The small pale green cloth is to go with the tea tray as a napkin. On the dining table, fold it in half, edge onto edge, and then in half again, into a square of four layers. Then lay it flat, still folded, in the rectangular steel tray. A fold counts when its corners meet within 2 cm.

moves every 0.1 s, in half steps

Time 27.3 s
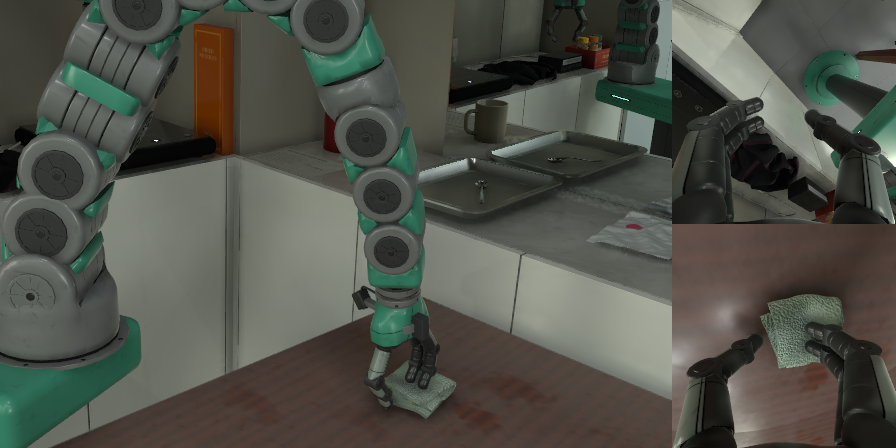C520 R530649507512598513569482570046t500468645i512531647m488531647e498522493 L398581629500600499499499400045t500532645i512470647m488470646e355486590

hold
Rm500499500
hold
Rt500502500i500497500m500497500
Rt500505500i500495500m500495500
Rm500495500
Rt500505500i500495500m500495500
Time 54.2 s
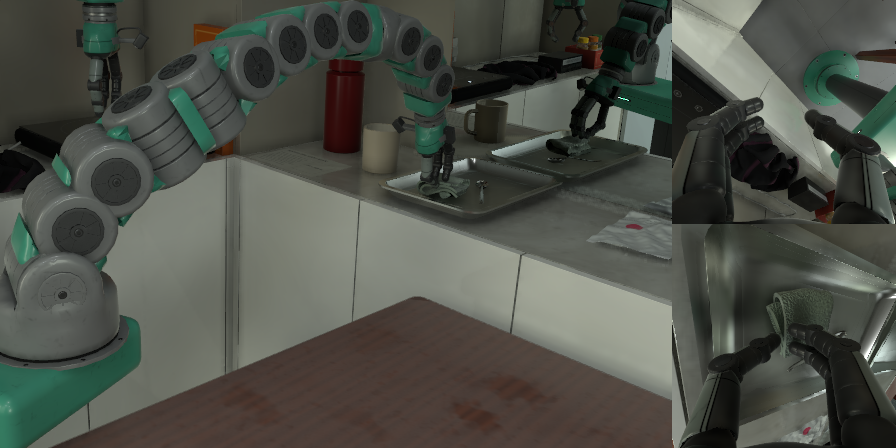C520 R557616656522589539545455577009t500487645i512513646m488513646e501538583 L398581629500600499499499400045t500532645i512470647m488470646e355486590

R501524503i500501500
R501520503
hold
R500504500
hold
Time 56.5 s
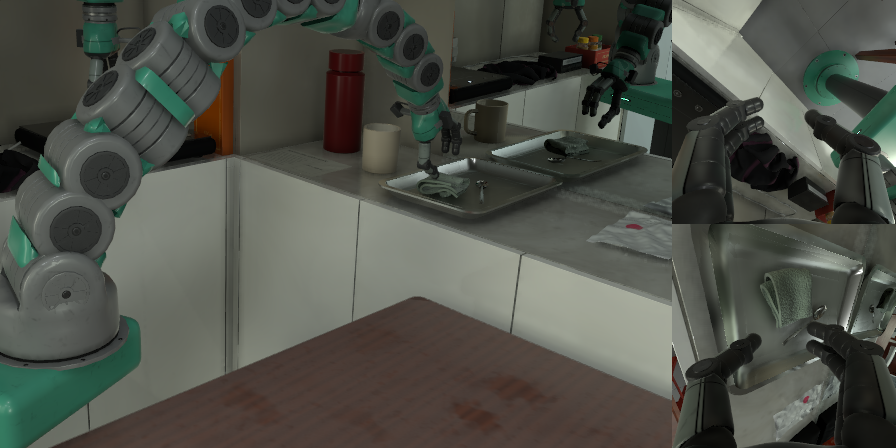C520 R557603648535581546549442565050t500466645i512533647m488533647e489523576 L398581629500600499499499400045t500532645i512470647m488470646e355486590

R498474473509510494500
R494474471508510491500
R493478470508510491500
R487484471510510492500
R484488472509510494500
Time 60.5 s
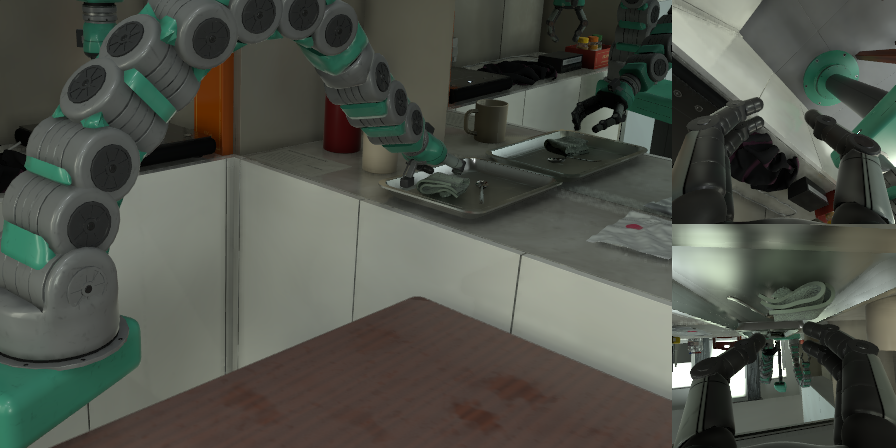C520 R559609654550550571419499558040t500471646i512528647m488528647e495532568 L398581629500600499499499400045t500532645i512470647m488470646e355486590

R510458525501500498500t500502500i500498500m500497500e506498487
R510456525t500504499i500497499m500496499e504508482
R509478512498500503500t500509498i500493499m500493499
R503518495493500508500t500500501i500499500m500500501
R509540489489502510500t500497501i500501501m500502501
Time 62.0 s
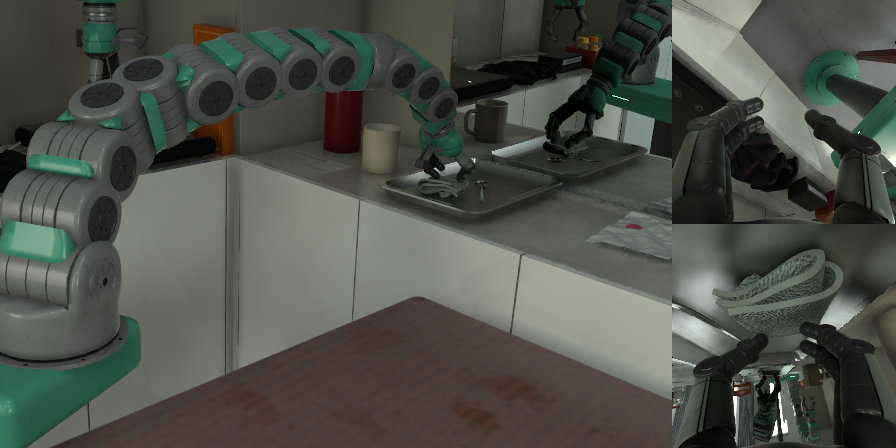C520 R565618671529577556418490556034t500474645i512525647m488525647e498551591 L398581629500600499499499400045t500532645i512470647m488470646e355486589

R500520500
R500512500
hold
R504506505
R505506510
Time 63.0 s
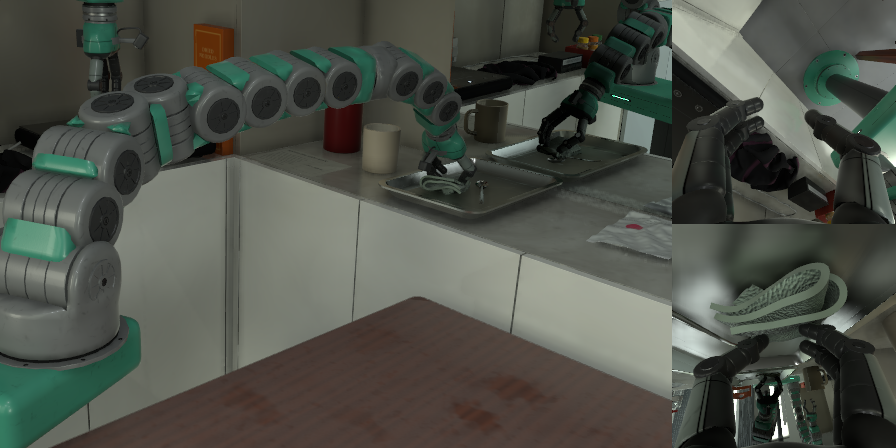C520 R567620676529577556418490556033t500475645i512524646m488525647e499559597 L398581629500600499499499400045t500532645i512470647m488470646e355486590

R506506518i500503502 L500500500
hold
hold
hold
Ri500504501
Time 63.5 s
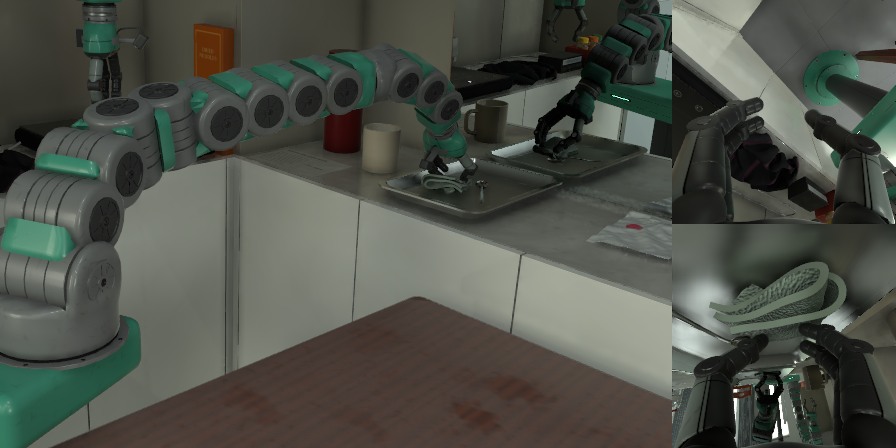C520 R568620678529577557418490556033t500474646i512524646m488525647e499561598 L398581629500600499499499400045t500532645i512470647m488470646e355486590

R500506500t500496500i500506501m500502499
R500496500t500490500i500513501m500508500
R498484496t500488500i500515501
R495468485502500497500t500489500i500514501
R491454473503502495500t500496500
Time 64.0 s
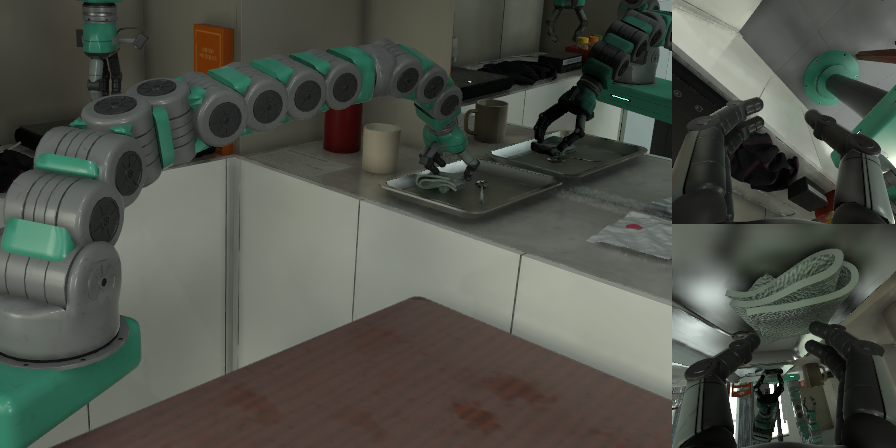C520 R568616677530576557418490556054t500463646i512537647m488532647e499557597 L398581629500600499499499400045t500532645i512470647m488470646e355486590

R487450464504502493500t500502500i500499500e473434460
R486458454504502493500i500495499e475440452
R485464451505502491500t500503500i500494499
R480470448505504491500
R477474449504504493500
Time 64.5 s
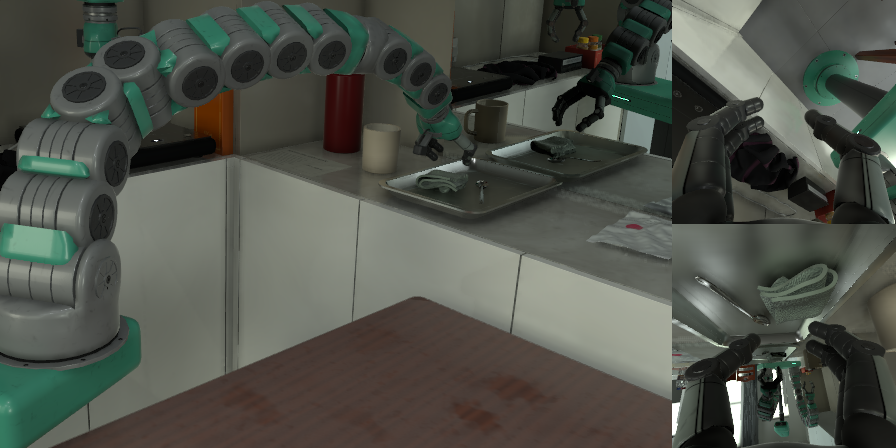C520 R564606667536571560419493558052t500465646i512535647m488533647e493539582 L398581629500600499499499400045t500532645i512470647m488470646e355486590

R476480448504502493500
R476484448505502491500 L500500500502500501500
R476484450506502490500
R476490459506502490500
R480498467505502491500
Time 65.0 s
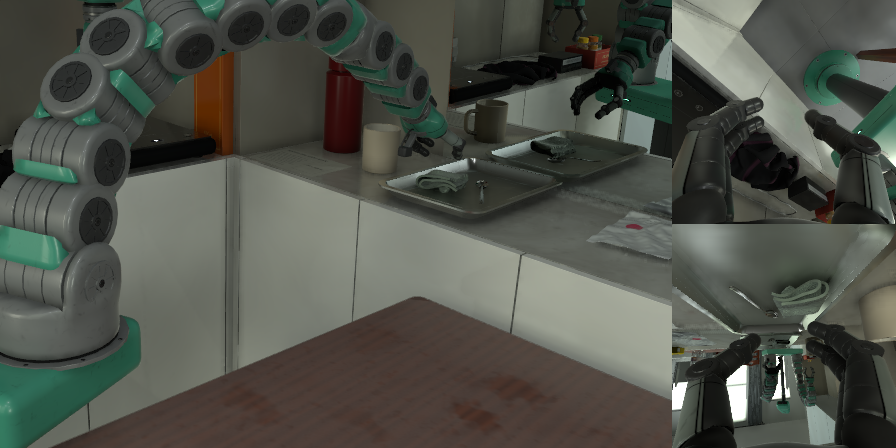C520 R557601653546563563420498560051t500465646i512533647m488533647e493526565 L398581629500600500499500400045t500532645i512470647m488470646e356486589

R490504482
hold
hold
L500500500
hold
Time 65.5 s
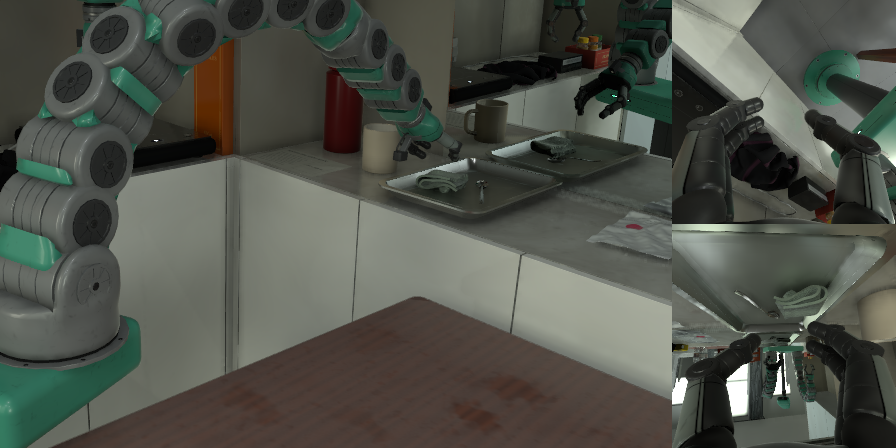C520 R555601651547562563420498560051t500465646i512533647m488533647e492524564 L398581629500600500499500400045t500532645i512470647m488470646e356486589

R498498499t500499500i500501500m500502500 L500500500
R490486489t500493500i500507500m500508500
R480472476t500488500i500512500m500512500
R471462466
R465464462
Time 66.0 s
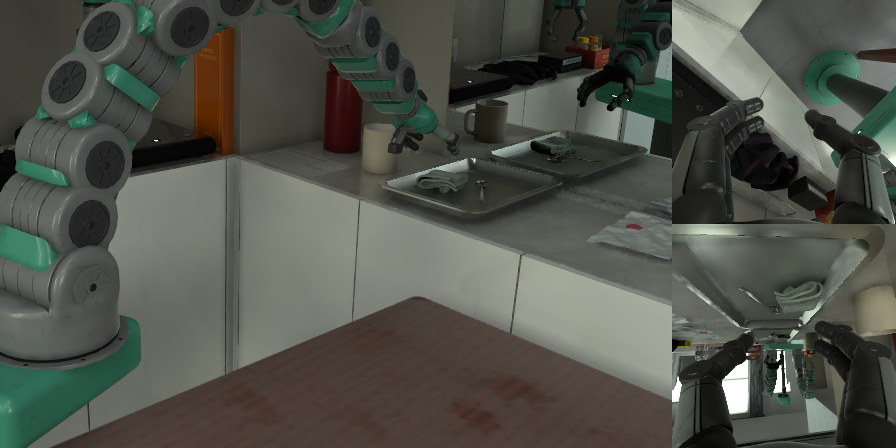C520 R551595647547561564420499561070t500456646i512543647m488543647e488518560 L398581629500600500499500400045t500532645i512470647m488470646e356486589

R463466461
R463462461
R462466458
R461466460
R466468463
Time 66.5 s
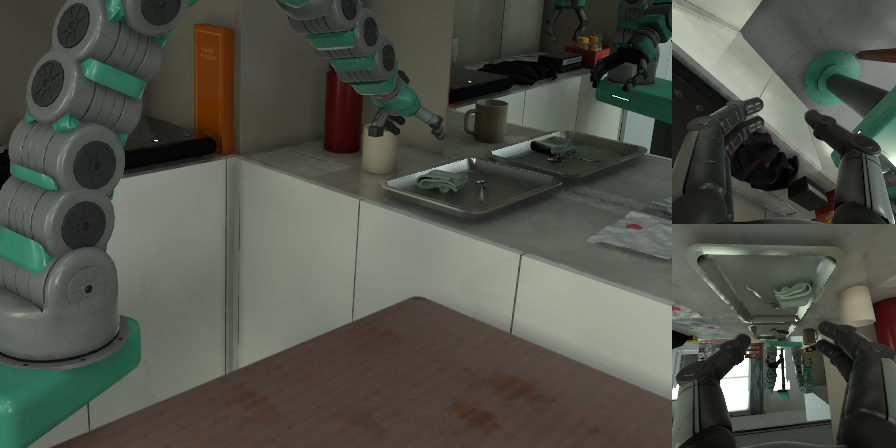C520 R541585636548561564421499561074t500454646i512545647m488545647e478507550 L398581629500600500499500400045t500532645i512470647m488470646e356486589

R470480468
R482488480
R494494491
hold
hold
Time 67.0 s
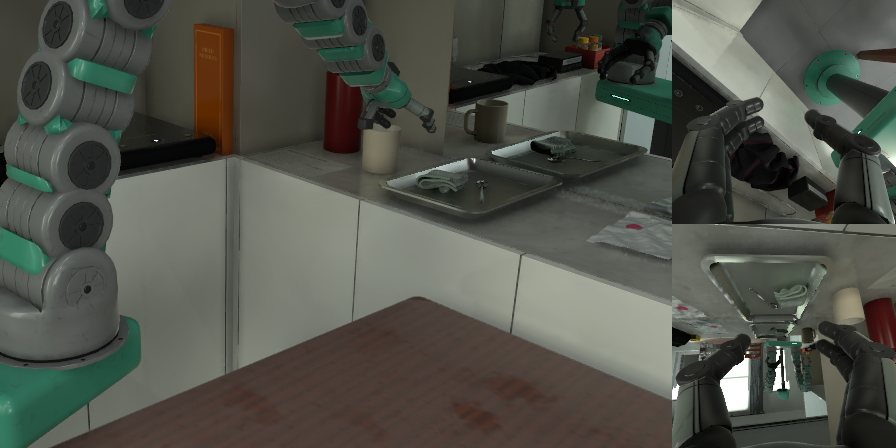C520 R537582632547561564420499560074t500454646i512545647m488545647e474503546 L398581629500600500499500400045t500532645i512470647m488470646e356486589

hold
hold
hold
hold
hold
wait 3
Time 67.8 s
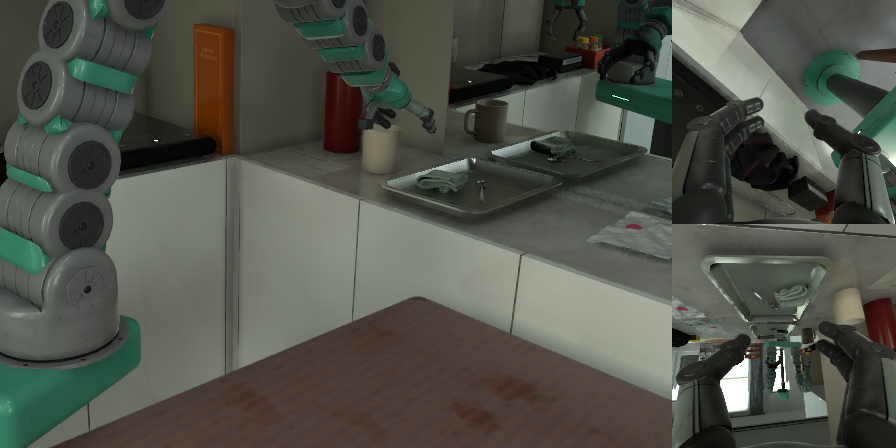C520 R537583632547562563420498560074t500454646i512545647m488545647e475503546 L398581629500600500499500400045t500532645i512470647m488470646e356486589

hold
hold
hold
hold
hold
hold
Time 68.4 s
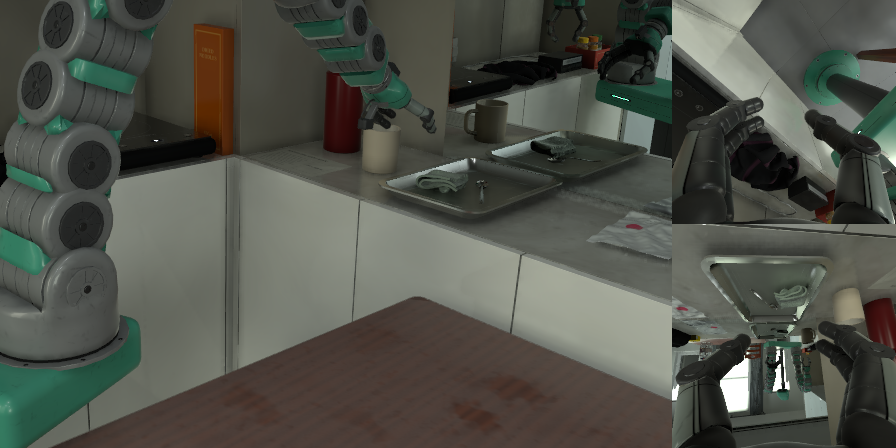C520 R537583632547562563420498560074t500454646i512545647m488545647e475503546 L398581629500600500499500400045t500532645i512470647m488470646e356486589

done
